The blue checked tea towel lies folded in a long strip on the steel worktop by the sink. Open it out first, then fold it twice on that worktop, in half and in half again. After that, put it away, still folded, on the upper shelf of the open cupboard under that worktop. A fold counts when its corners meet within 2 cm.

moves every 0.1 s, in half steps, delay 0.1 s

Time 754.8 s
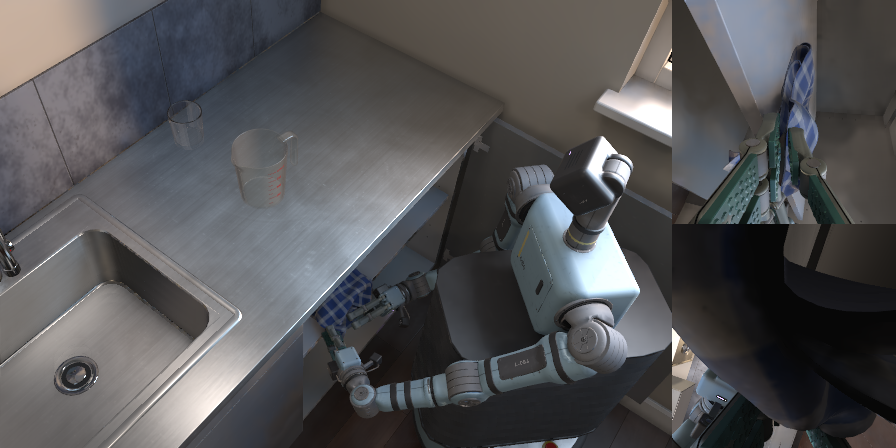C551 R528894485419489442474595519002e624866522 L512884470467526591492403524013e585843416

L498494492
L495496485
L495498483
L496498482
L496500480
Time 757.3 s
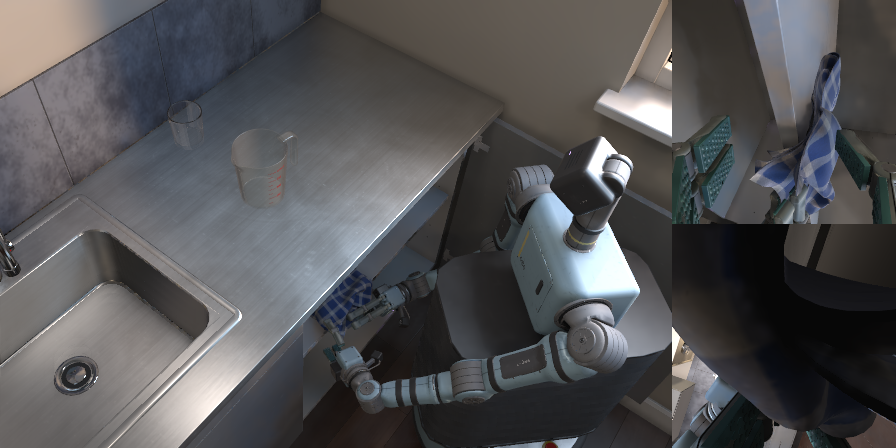C551 R528894485419489442474595519002e624866522 L512892472460532586486405529088e588846419

L500496532500496500500
L498496534500496500500
L499496530500496500484
L504494513
L507492496500502500500
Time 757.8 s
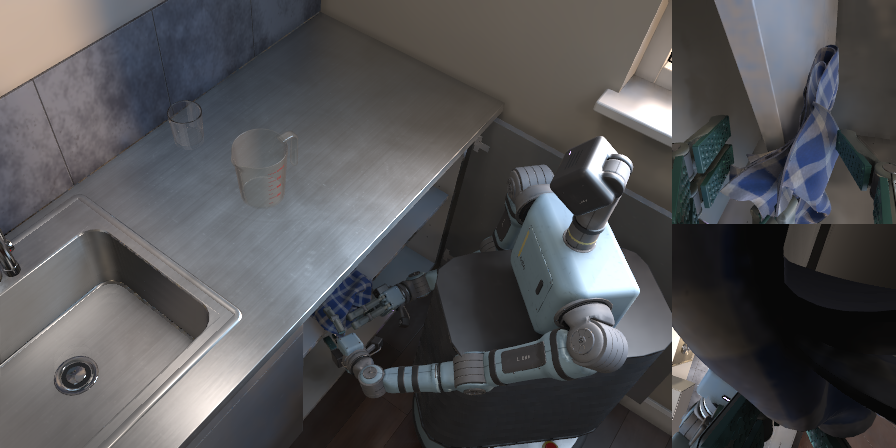C551 R528894485419489442474595519002e624866522 L512891480457533584485405529081e590847425

L510492486500504500497
L510492486500504500490
L508494487503506501490
L507496489503506501490
L507496489503506501500
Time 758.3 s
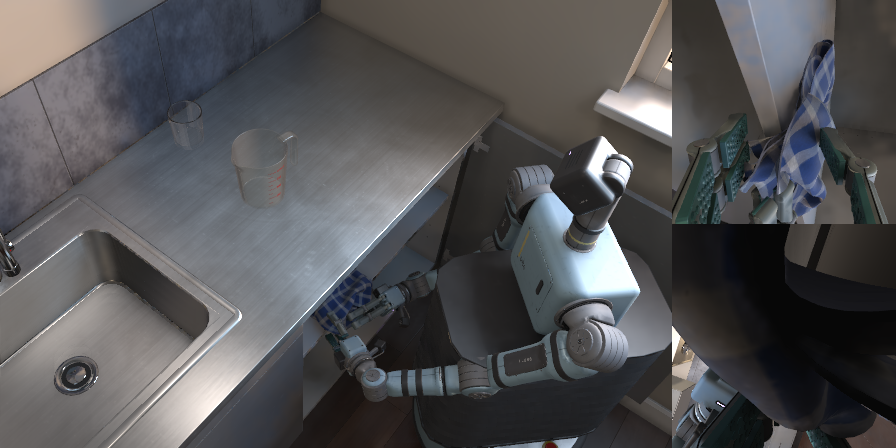C551 R528894485419489442474595519002e624866522 L514889477460532586486405529059e593849424

L507496489503504501497
L507496489503504501500
L507496489502506499490
L506494492502506499500
L506494492503506501500
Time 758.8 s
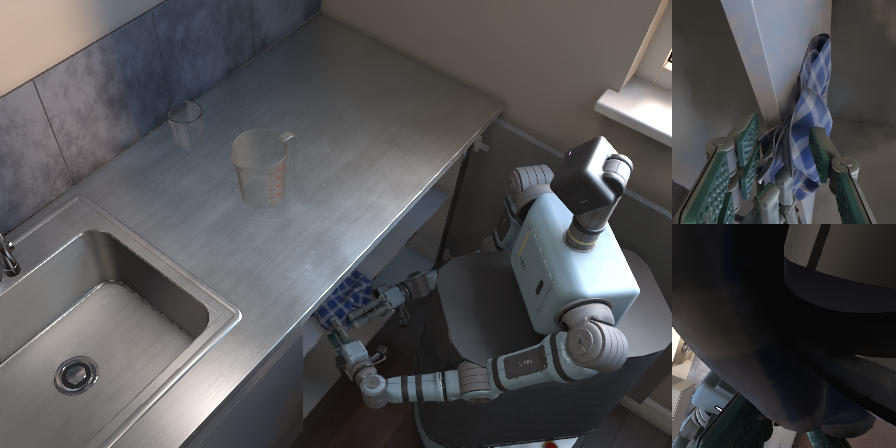C551 R528894485419489442474595519002e624866522 L515888474463531588488405528040e593850421

L508494493
L508494493503504501500
hold
hold
L500498500
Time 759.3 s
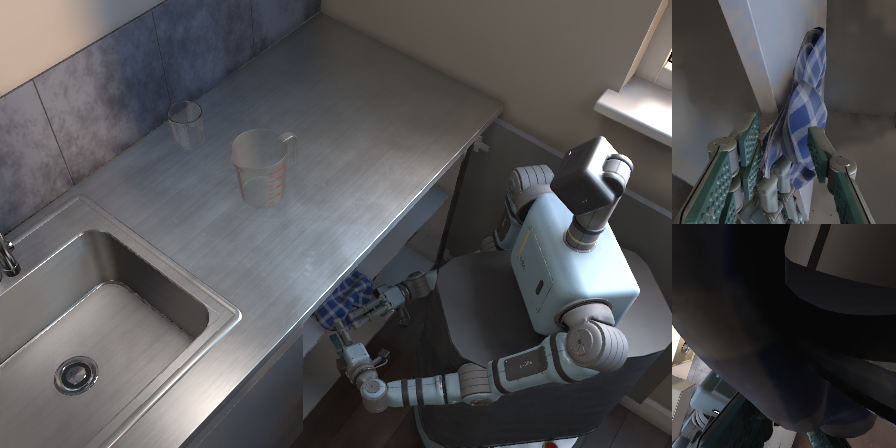C551 R528894485419489442474595519002e624866522 L517887473466529589490404527040e593850420

hold
hold
R498498501 L501502497500502500484
R496496501 L503504495503504501472
R496494501503502501500 L503506495
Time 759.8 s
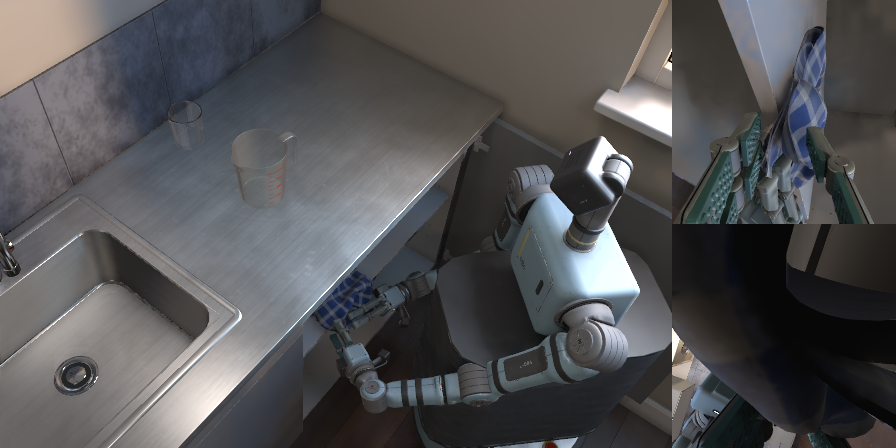C551 R527893485419489442474595519002e624866522 L517887472467529590490404527033e593850420

R497494503 L501506497500502500490
R499496503500502500500 L500504500500502500494
L500504500500500500494
L500506500500500500493
L500506500500500500495
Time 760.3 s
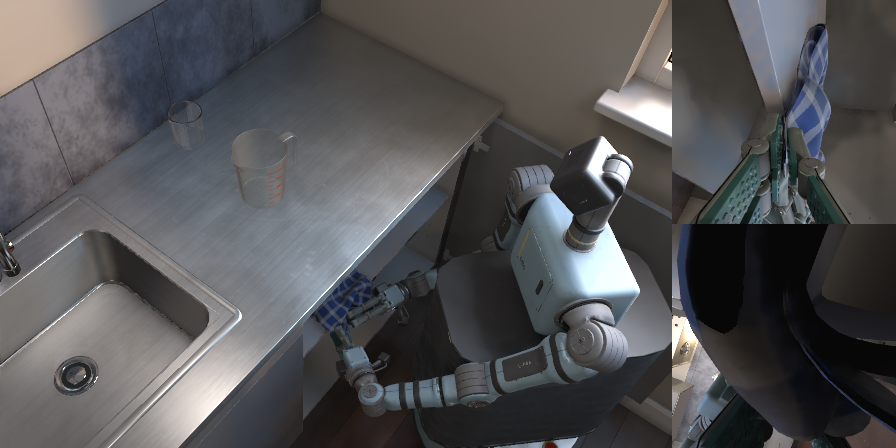C551 R527892485419489443474594520002e624866523 L517889472468528591491404526005e591848418

hold
hold
hold
hold
hold
R502498499500500500518
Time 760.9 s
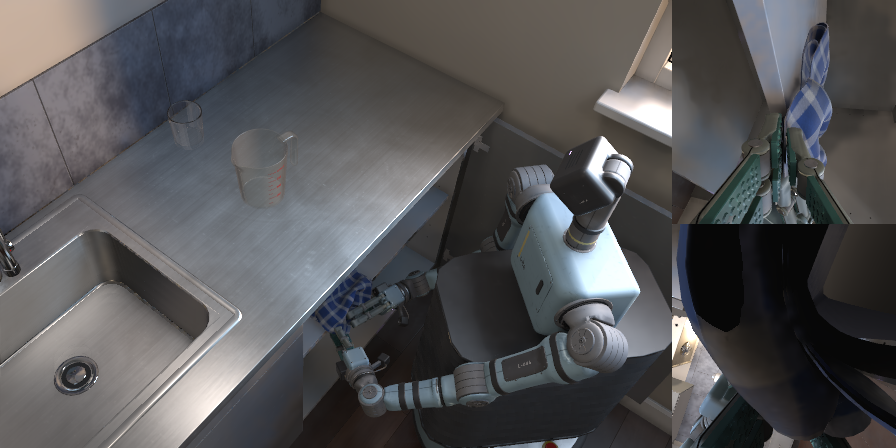C551 R527892485419489443474594520002e624866522 L517889472468527591491404526003e590848418

R503494497
R505492496500502500500
R508492498500502500511
R513494496502500499500
R518498492501498497500
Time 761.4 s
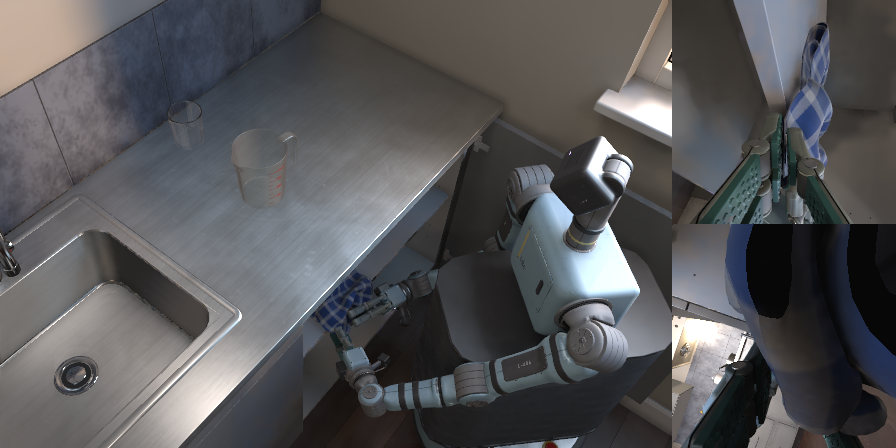C551 R528891485418490444474595520028e627866522 L517889472468527591491404526003e590848418

R522500491501496497500
R522500491501496497500
R520498491501496497500
R522498491501496497500
R530492495501494489500
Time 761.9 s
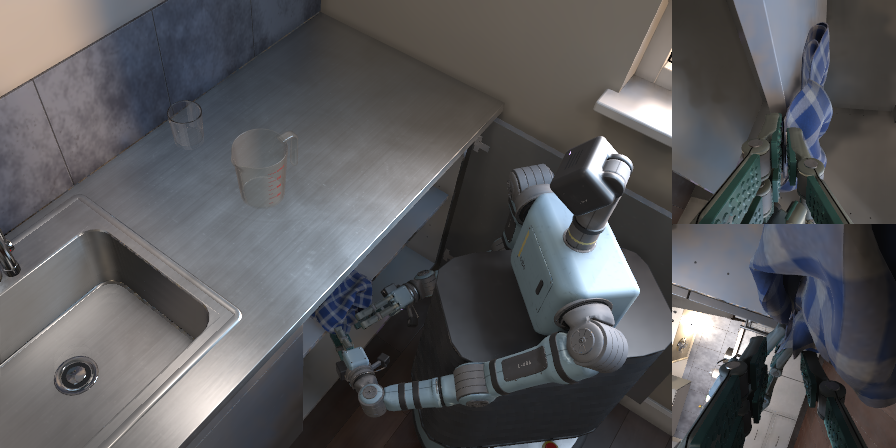C551 R533891483419493442476595521028e632866522 L517889472468527591491404526003e590848418

R531486499498494482512 L500498500
R520474504492498475500 L498490501503500501500
R505462509485502473500 L496482499504500501500
R497456511483504472500 L493476498507502502500
R495454512481506473500 L494474500507502502500
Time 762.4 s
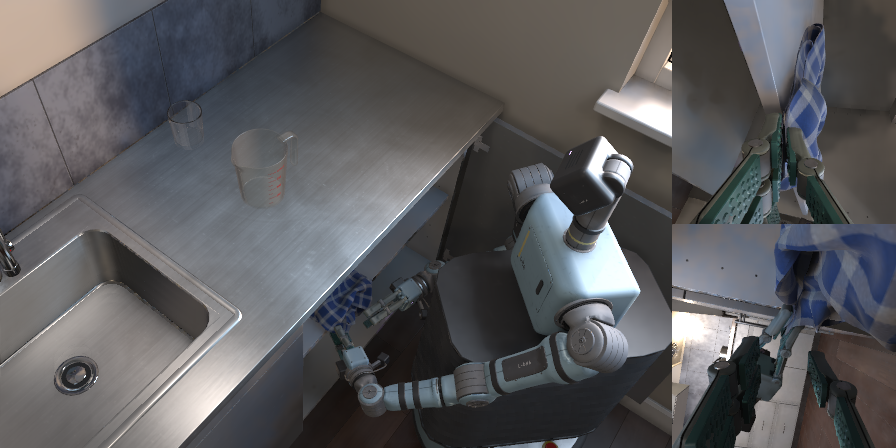C551 R539886483420504440493598517040e641865524 L517887472468526591491403525003e590848418

R495454510481506473500 L494474502508502504500
R495456510481506474500 L491472505509500503500
R496472508488504483500 L489472506509500503500
R499490503494502494500 L490472507509500503500
L495482504
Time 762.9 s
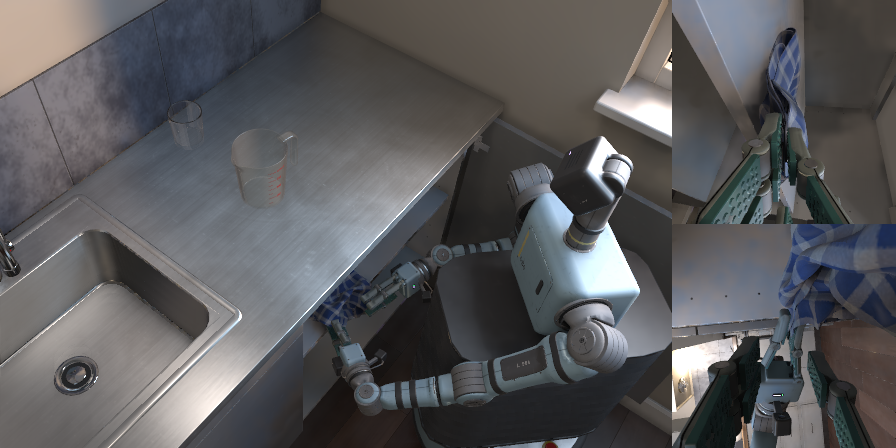C551 R538875486420515442516599502040e643864528 L515880473468519593494402518003e588846418

R500498500
hold
R500500500
R498500501499502498500
R493494504494506489500 L503506497
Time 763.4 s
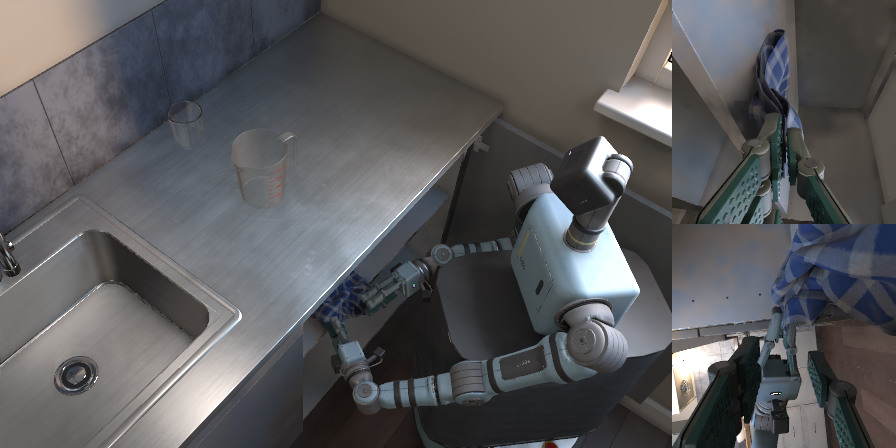C551 R538875486420514442516599501040e643864528 L514878473468516593495401515003e588845418

R488486510490512480500 L506510494
R487484512488514475500 L510512491
R485482513486516475500 L510512491
R485482513486516475500 L510512491
R485484513486516475500 L508514491
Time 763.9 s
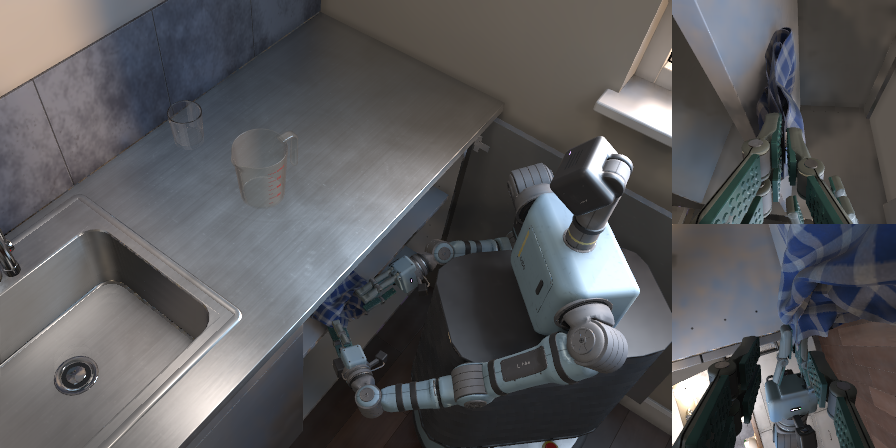C551 R535872488418523448532594491040e641864527 L516881471468516593495401515003e589847417

R485484513488516475500 L508514491497500499500
R485482513488516475500 L506514494
R486482515486518475500 L507514496497500499500
R483484514486516475500 L505514494
R478492509487512473500 L505516494497500499500
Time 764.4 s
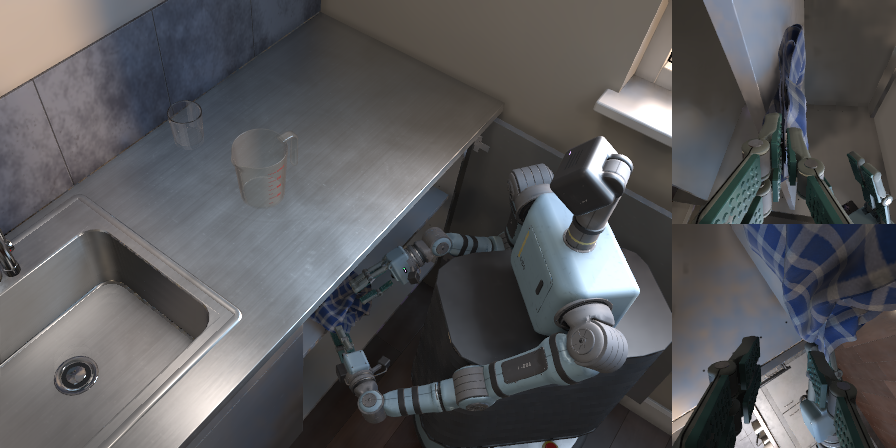C551 R531867492418537457551582473040e634865527 L518884470468518593494402517003e590847416

R470500505488508470500 L505516494
R468504504488508470500 L506516494497500499500
R468504504488506470500 L506514494496500499500
R468504504488506468500
R467504502488506470500 L502502499500500500500
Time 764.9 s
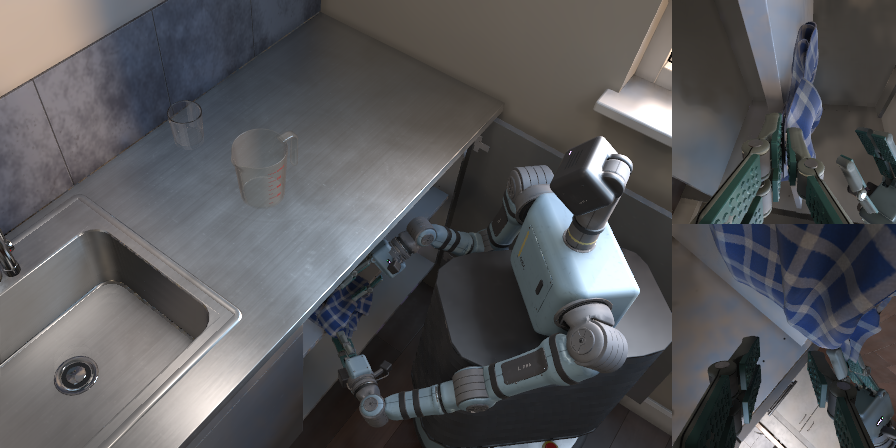C551 R523867494426553458567563460040e618865528 L519889468468520593493402519003e590848415

R466512492491504471500
R467520481496500474500
R467522475498498475500
R469520474498498475500
R483512485500500485500
